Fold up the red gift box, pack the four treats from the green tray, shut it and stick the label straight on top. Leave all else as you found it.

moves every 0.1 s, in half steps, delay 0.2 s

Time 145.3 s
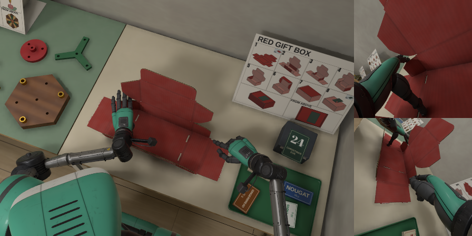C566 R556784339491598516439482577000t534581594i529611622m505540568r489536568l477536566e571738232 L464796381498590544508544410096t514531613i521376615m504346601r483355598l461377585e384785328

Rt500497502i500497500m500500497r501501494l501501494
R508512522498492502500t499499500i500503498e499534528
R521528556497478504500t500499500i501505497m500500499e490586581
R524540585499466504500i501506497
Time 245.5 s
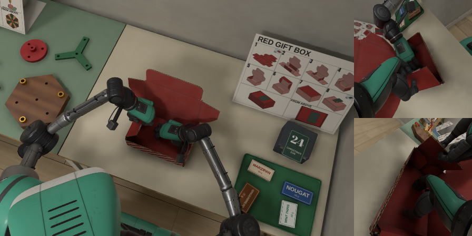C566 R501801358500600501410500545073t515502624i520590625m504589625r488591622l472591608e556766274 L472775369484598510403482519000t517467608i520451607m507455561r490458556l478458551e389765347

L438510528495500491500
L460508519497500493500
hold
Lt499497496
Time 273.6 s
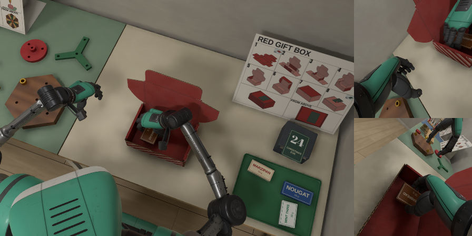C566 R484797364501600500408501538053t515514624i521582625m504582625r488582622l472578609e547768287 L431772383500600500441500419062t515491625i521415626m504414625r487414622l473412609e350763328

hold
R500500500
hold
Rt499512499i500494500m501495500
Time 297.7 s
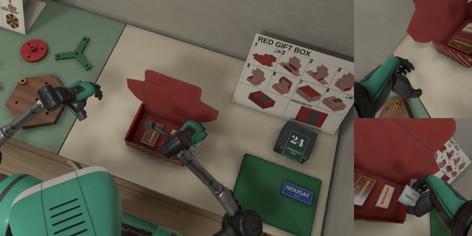C566 R509773355500600498552502586050t514513624i521579626m504579625r487578622l472575610e553763283 L431772383500600500441500419062t515491625i521415626m504414625r487414622l473412609e350763328

R405518544500480500500e448500556
R413530542502486500500t501515498i500493499
R433546535
R453560526502498502500
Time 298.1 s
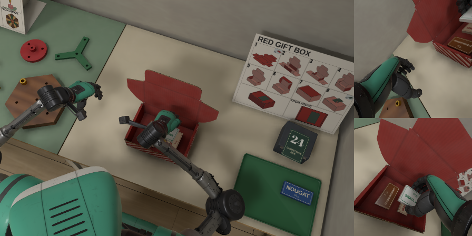C566 R492775363501600497540502592050t514513624i521579626m504579625r487578622l472575610e542763295 L431772383500600500441500419062t515491625i521415626m504414625r487414622l473412609e350763328

R475568514
R491570506
R500562500
R500550498
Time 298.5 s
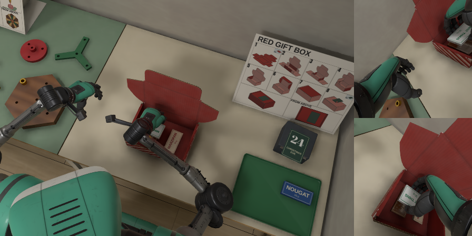C566 R483787368500600498538502592050t514513624i521579625m504579625r487578622l472575610e537768295 L431772383500600500441500419062t515491625i521415626m504414625r487414622l473412609e350763328

R498528498
hold
R500500500
hold
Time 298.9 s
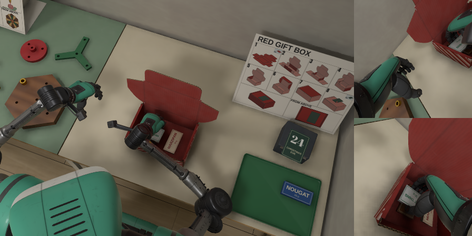C566 R483796368500600498538502592050t514513624i521579625m504579625r487578622l472575610e537771293 L431772383500600500441500419062t515491625i521415626m504414625r487414622l473412609e350763328

hold
R500502498
R500508498
R500510500e504496499
R500510500
R500510500
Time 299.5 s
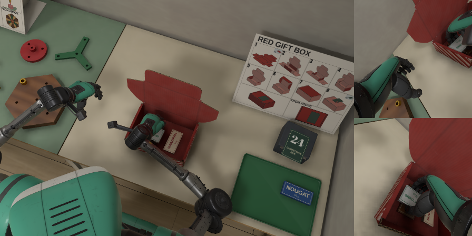C566 R483797368500600498538502592050t514513624i521579625m504579625r487578622l472575610e538771292 L431772383500600500441500419062t515491625i521415626m504414625r487414622l473412609e350763328

R500498500
hold
hold
hold
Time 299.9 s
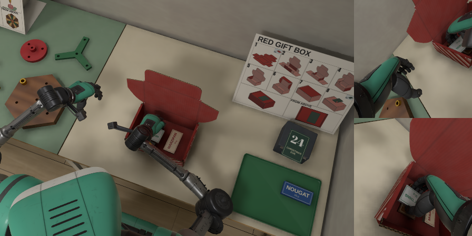C566 R483797368500600499538501592050t514513624i521579625m504578625r487578622l472575610e538770292 L431772383500600500441500419062t515491625i521415626m504414625r487414622l473412609e350763328

hold
hold
R500500500t500510499i500495499m500496499
Rt500502500i500499500m500499500r500499500
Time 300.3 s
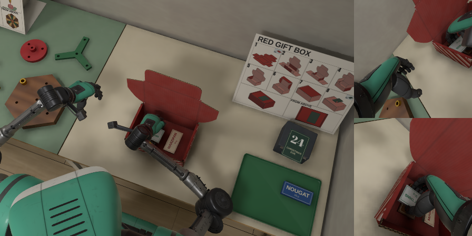C566 R483797368500600498538502592051t514513624i521579625m504578625r487578622l472575610e538770292 L431772383500600500441500419062t515491625i521415626m504414625r487414622l473412609e350763328

Rt500499500i500501500m500501500r500501500l500501500
Rt500499500i500502500m500502500r500502500l500502500
Rt500499500i500502500m500503500r500503500l500503500
Rt500498500i500503500m500503500r500503500l500503500
Rt500494500i500507500m500506500r500508500l500510500
Ri500508500m500506500l500511500
Rt501497500
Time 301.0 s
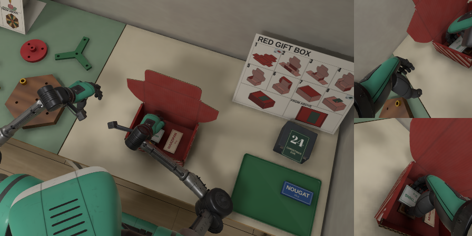C566 R483797368500600498538502592057t514510624i521582625m503582625r487581622l472578610e538770292 L431772383500600500441500419062t515491625i521415626m504414625r487414622l473412609e350763328

Ri500501500l500504499
R500494498
R500478500
R502460500500498500500m501500500l500502499
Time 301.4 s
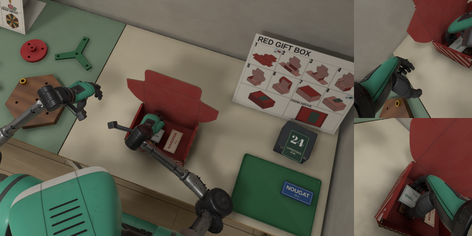C566 R483797368500600498538502592067t515506624i521588625m503587625r487588622l472588610e538770292 L431772383500600500441500419062t515491625i521415626m504414625r487414622l473412609e350763328

R502440498l500503499
R507428493502496500500
R521422485
R541430475
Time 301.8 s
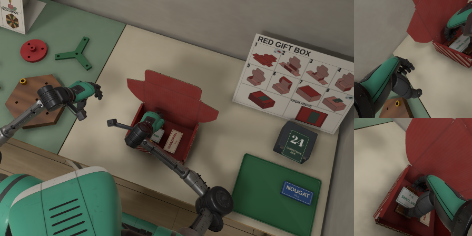C566 R483788368500600498537502593066t515506624i521588625m504587625r487588622l473586610e538767295 L431772383500600500441500419062t515491625i521415626m504414625r487414622l473412609e350763328

R565446463
R585466456e566486449
R598484452e574488428
R604494453e572488413
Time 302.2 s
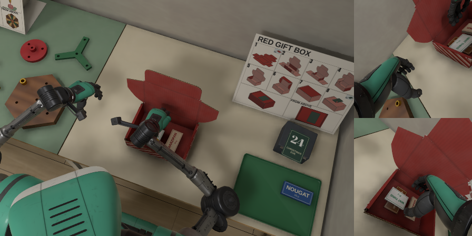C566 R493776362500600500536500593066t515506624i521588625m504587625r487588622l473587610e547764289 L431772383500600500441500419062t515491625i521415626m504414625r487414622l473412609e350763328

R606498454
R606500452
R606502452
R606500454500502500500
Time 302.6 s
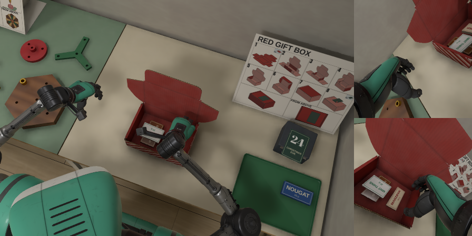C566 R514774352500600500536501593066t515506624i521588625m504587625r487588622l473587610e561761270 L431772383500600500441500419062t515491625i521415626m504414625r487414622l473412609e349763328

R605500456
R605500456
R607502456e529404383
R609502456
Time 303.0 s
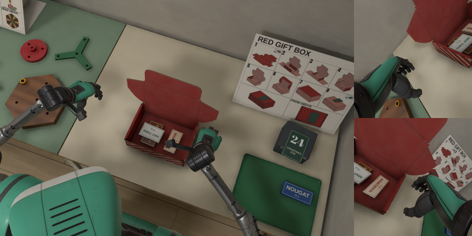C566 R535775343499600500537500593066t515506624i521588625m504587625r487588622l473587610e570751246 L431772383500600500441500419062t515491625i521415626m504414625r487414622l473412609e349763328

R607504456498502500500
R605504458
R607504458500502500500
R609504458
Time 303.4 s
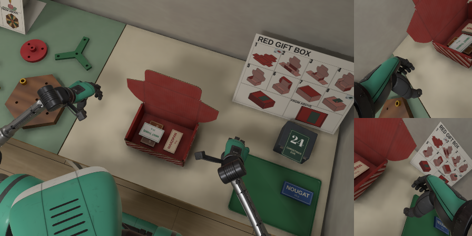C566 R557776334499600499537501593066t515506624i521588625m504587625r487588622l473587610e571725227 L431772383500600500441500419062t515491625i521415626m504414625r487414622l473412609e350763328

R611504457502502500500
R611506457
R609506456500502500500
R607508458
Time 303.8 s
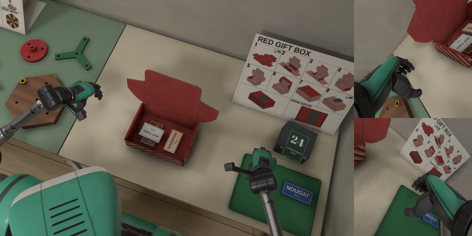C566 R579777325499600499538501593066t515506624i521588625m504587625r487588622l473587610e565707219 L431772383500600500441500419062t515491625i521415626m504414625r487414622l473412609e350763328

R607508460500502500500
R607510458
R609508458500502498500
R594508462
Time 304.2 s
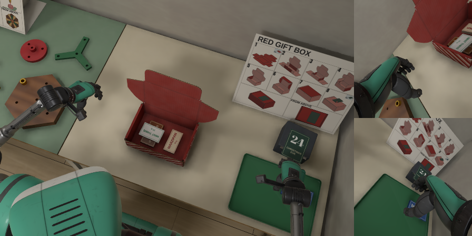C566 R601778317499600499539501592066t515506624i521588625m504587625r487588622l473587610e565708217 L431772383500600500441500419062t515491625i521415626m504414625r487414622l473412609e350763328

R557504478
hold
hold
hold
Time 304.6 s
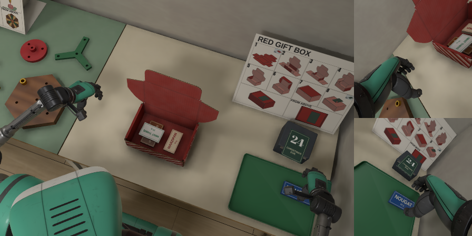C566 R617780311499600500540501592066t515506624i521588625m504587625r487588622l473587610e566712218 L431772383500600500441500419062t515491625i521415626m504414625r487414622l473412609e350763328

hold
R500526500t500499500m500501500r500501500l499503499
R500552500i500501500m500502500r500502500l499504499
R500566498
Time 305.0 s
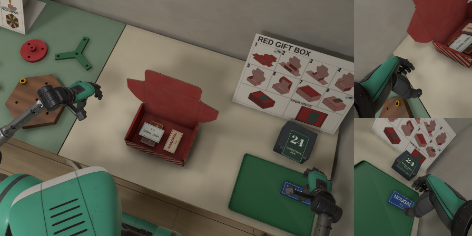C566 R617781311500600500540501592067t515506624i521588625m504587625r487588622l473587610e566712218 L431772383500600500441500419062t515491625i521415626m504414625r487414622l473412609e350763328

R500558500t500499500
R500554500
R500548498
R500542498
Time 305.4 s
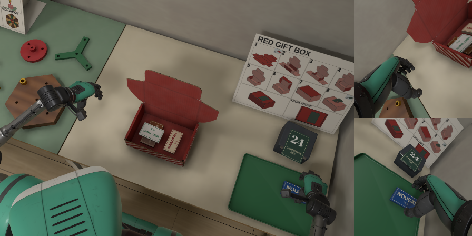C566 R617792311499600499540501592069t515505624i521588625m504589625r487589622l472591609e568716220 L431772383500600500441500419062t515491625i521415626m504414625r487414622l473412609e350763328

R498536500
R498522500
hold
hold
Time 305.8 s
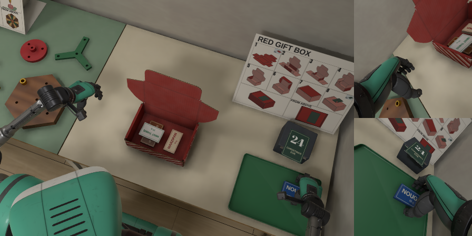C566 R617801311499600499540501592069t515505624i521588625m504589625r487589622l472591609e569719221 L431772383500600500441500419062t515491625i521415626m504414625r487414622l473412609e350763328

Rt500506500i500494500m500494500r500495500l500494501
Rt500512500i500488500m500488500r500489500l500489501
Rt500513500i500488500r500488500l500488500
R500502500t500512500i500488500m500488500r500488500l500490499
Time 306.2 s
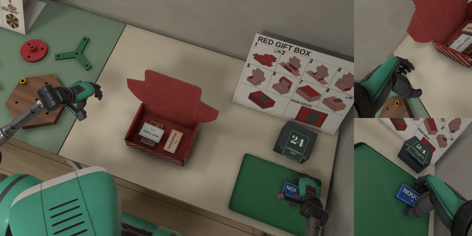C566 R617801310500600499540501592061t515508624i521583625m504584625r487585622l472585610e569719221 L431772383500600500441500419062t515491625i521415626m504414625r487414622l473412609e350763328

Rt500510500i500489500m500489500r500488500l500490499
Rt500501500i500499500m500501500r500495500l500497500
Rt500508499i500499499m500502500r500499499
R498490498t500515498i500497499m500502499
